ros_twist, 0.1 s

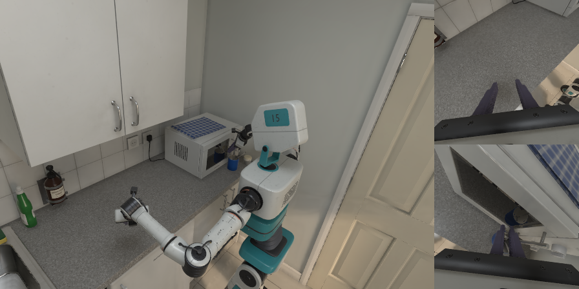R 492 -335 172, 55 -10 -83, 37 -86 35, 11. L 444 497 150, 47 -33 -82, -57 -82 0, 50. Camera -302 992 1031, 50 -73 -47, -79 -60 10

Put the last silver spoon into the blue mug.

right_twist: {linear: {x: -0.002, y: -0.003, z: -0.005}, angular: {x: 0.00, y: 0.00, z: 0.00}}
right_gripper: {position: 0.030}
left_twist: {linear: {x: 0.000, y: 0.000, z: 0.000}, angular: {x: 0.00, y: 0.00, z: 0.00}}
left_gripper: {position: 0.050}
